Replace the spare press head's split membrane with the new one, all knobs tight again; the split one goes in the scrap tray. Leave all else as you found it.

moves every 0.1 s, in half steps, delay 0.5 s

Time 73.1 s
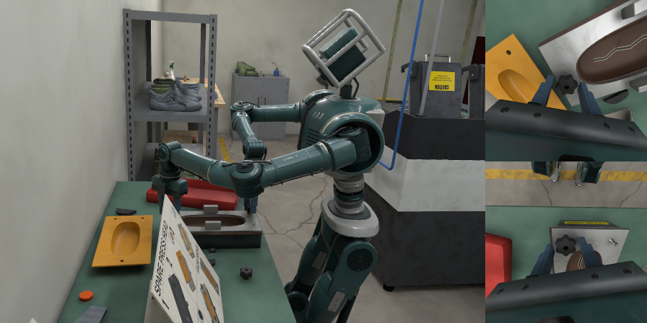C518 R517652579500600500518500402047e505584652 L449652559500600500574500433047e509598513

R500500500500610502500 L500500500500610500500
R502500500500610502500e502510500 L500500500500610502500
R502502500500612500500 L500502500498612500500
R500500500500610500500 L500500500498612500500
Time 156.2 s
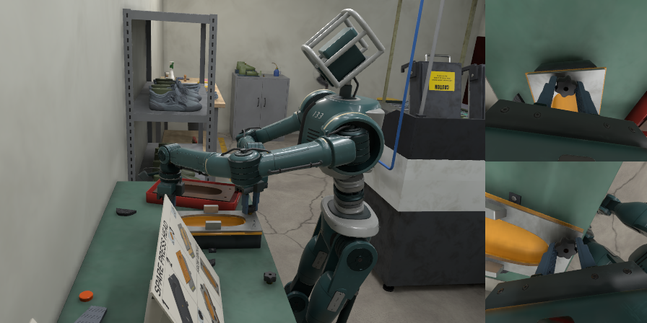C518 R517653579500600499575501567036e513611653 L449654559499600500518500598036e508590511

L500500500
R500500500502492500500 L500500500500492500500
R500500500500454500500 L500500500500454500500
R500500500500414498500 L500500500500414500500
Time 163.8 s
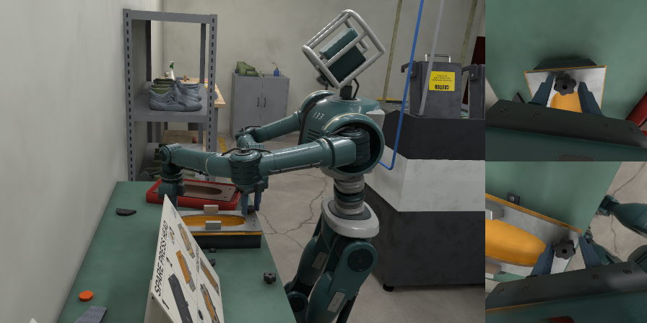C518 R517654579500600500574500567047e512609653 L450654559500600499518501598047e507590512

R500500500500390500500 L500498502500390502500e502512502
R500500500500390498500 L500500500500388502500
R498498498500388498500 L500502500500388500500
R498500500500388500500 L500500500502390500500
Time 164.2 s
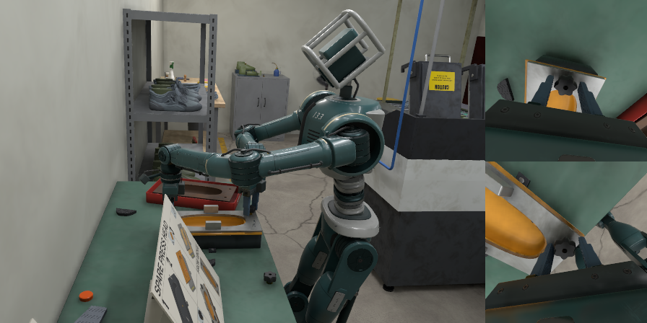C518 R517654579500600500541499591047e511607653 L450654559500600500477500597047e508590512

R500500500500390500500 L500500502502390500500
R500500500500390500500 L500500500500390500500
R500498500500390498500 L500500500500388500500
R500498500500390498500 L500500500500388500500
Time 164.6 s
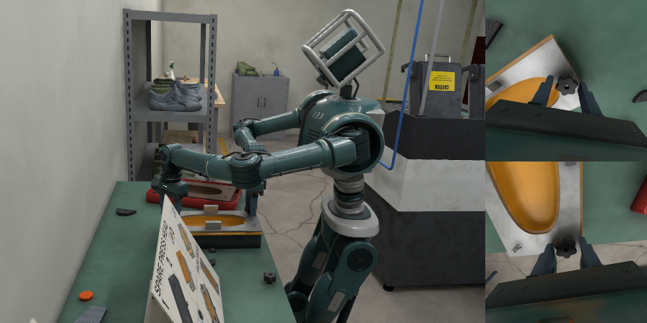C518 R517654579500600501463499593047e509601653 L450654559500600499414500551047e508592512

R500500500500390498500 L500500500500390500500
R500500500500388498500 L500500500500390500500
R498500500500388500500 L500500500500388502500
R500500500500390500500 L500500500500390502500
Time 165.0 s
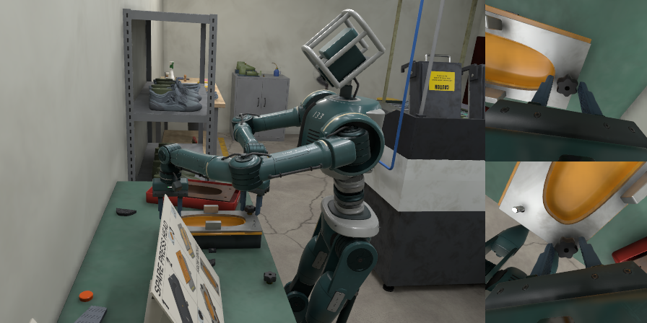C518 R517654579499600501407499537047e507595653 L450654559501600499404500473047e508593512

R500500500500390500500 L500500500502390500500
R500500500500390498500 L500500500502390500500
R500500500500388498500 L500500500500388500500
R500498498500388500500 L500500500500388500500
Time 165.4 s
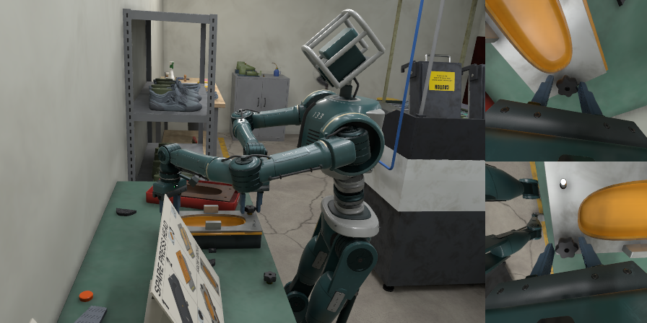C518 R517654579500600500413500450047e506590653 L450654559501600499462500408047e508595513

R500500500500390500500 L500500500500388500500
R500500500502390500500 L500500500500390500500
R498500500502388500500 L500500502502390500500e504516504
R500500500500388500500 L500500500502390502500
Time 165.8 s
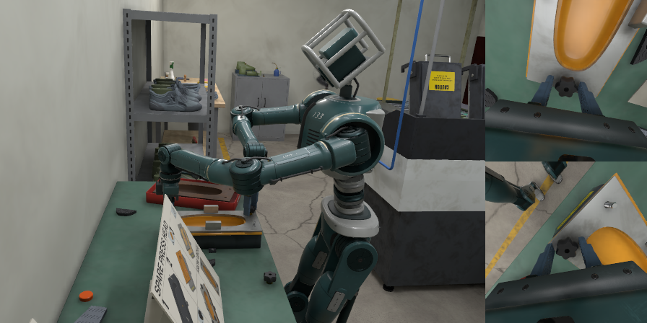C518 R517654579500600500476500403047e505586653 L450654559501600500540500408047e509597513

R500500500500390498500 L500500500500388500500
R500500500500398498500 L498500498500396500500
R500500500500434500500 L498500500500434500500
hold
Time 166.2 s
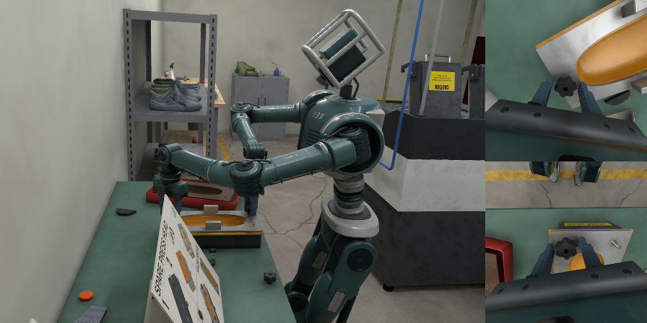C518 R517654579500600500545500411047e505584652 L450654559501600500590499456047e509598513

L500500500500496500500
R500500500500500500460 L500500500500500500460
R500500500500500500460 L500500500500500500460
R500500500500500500460 L500500500500500500460
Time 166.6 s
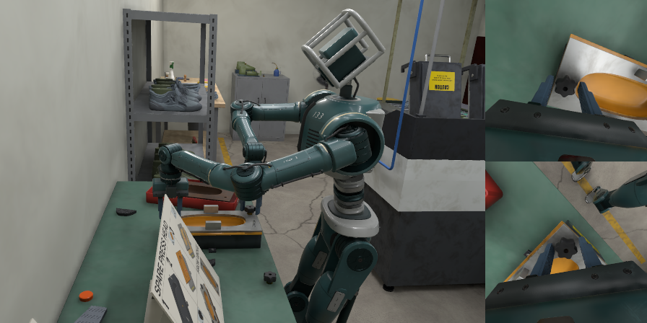C518 R517654579501600500594499465047e505581651 L450654559500600500596500530047e510601514

R500500500500500500463 L502500502500500500490
R500500500500508500500 L502500500500508500490
R500500500500544500500 L502500502500546500490
R500500500500586500500 L502500502500586500500
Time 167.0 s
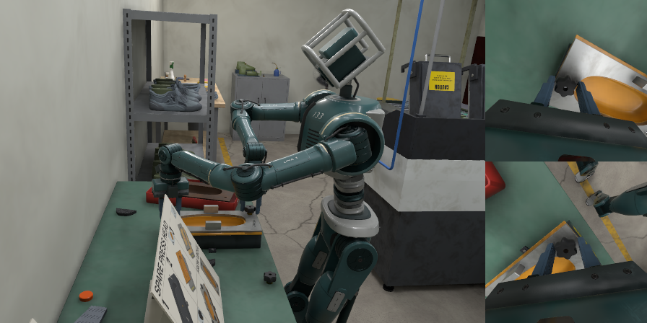C518 R517654579500600500595500470039e505581651 L450654559500600500594500534038e510601514

R500500500500606500500 L502500500500608500500
R500500500500610500500 L502500500498612500500
R500500500500612500500 L502500500498612500500
R500500500500612500500 L502500500498610500500
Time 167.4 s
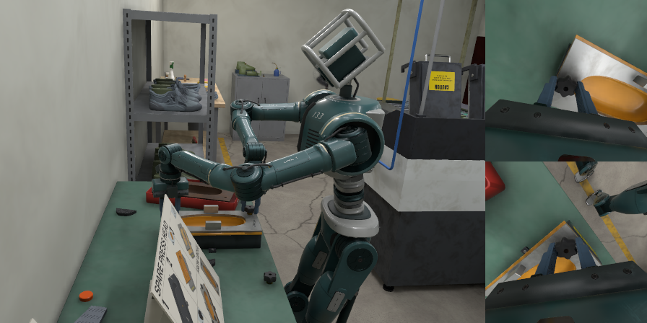C518 R517654579500600500591500458036e505581651 L450654559500600500598500522036e510601514

R500500500500610502500 L502500502498612500500
R500500500500610502500 L500500502498612500500
R500500502500612502500 L500500502498612500500
R500500502500612502500 L500500502498612500500
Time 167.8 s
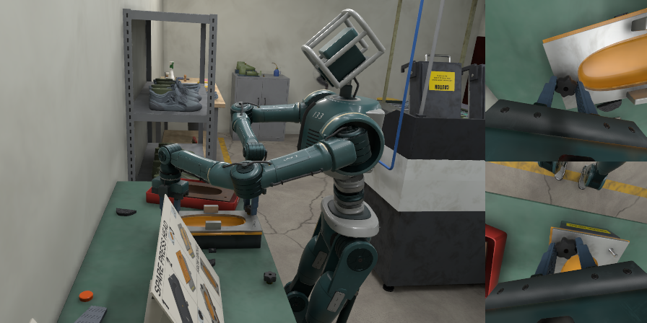C518 R517654579500600500534500406036e505584652 L450654559500600500584500446036e509598513

R500500502500610502500 L500500502498610500500
R500500502500610502500 L500500502498610500500
R500500502500612502500 L500500502498612500500
R502500502500612502500 L500502504498612500500
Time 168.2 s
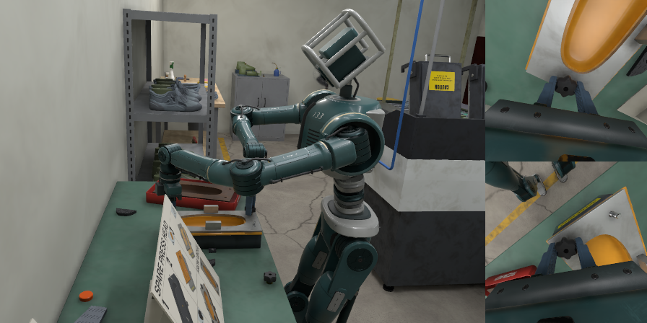C518 R517654579500600500465500406036e505587652 L450654559500600500529500404036e509597512

R502500502500610502500 L500502504498612502500
R502500502500610502500 L500502504498612502500
R502500502500612502500 L502502504498612502500
R502502502502610502500 L502502504498610502500
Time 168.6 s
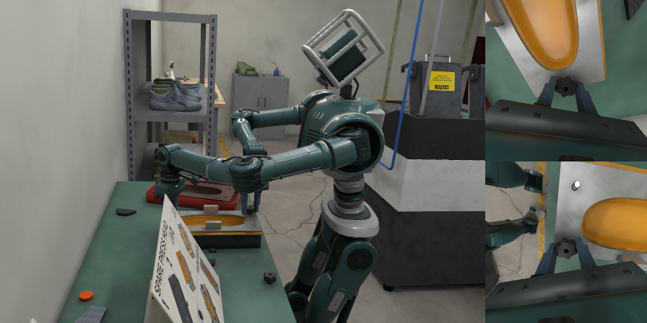C518 R517654579500600500405500470036e506592653 L450654559501600500443501418036e508594512

R502502504502610502500 L502502506498612500500
R504502504502610502500 L502502506500612500500
R504502504502612502500 L504502506500612500500
R504502502502610502500 L504502504500612500500
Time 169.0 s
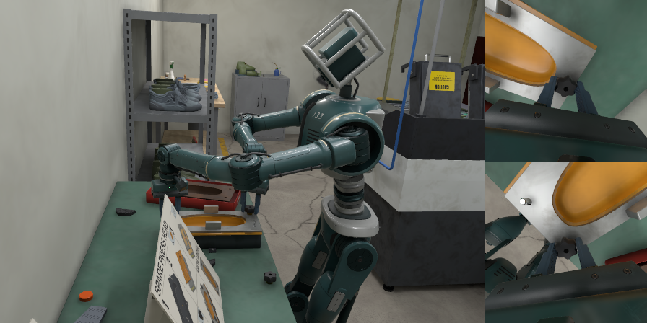C518 R517654579500600500408500539036e507595653 L450654559501600500403501474036e508593512

R504502502502610502500 L504502504500612500500
R504502502502610500500 L504502504500612500500
R504502502502612500500 L504502504498612500500
R502502502502606500500 L502502502500606500500
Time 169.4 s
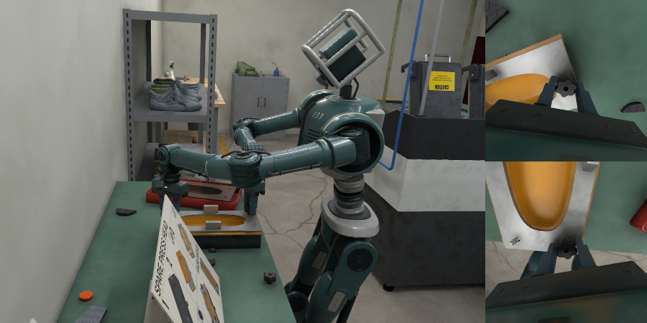C518 R517654579500600500464501593036e509600654 L449654559500600499414500552036e508592512

R502502504502568500500 L500500502500570500500
R502502504502530500500
hold
hold
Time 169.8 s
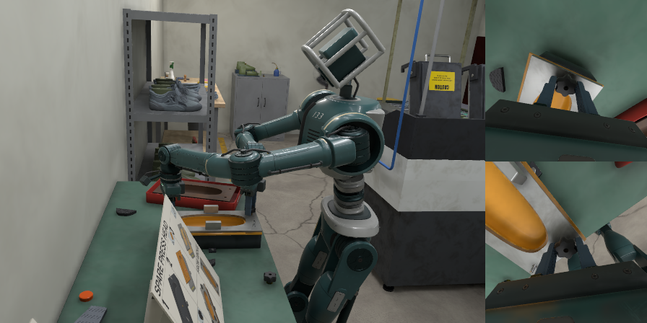C518 R517654579500600499541500591036e511606654 L450654559500600499477501597036e508590512

R500502506502506498519 L500500504500506500519
hold
L500500502
hold
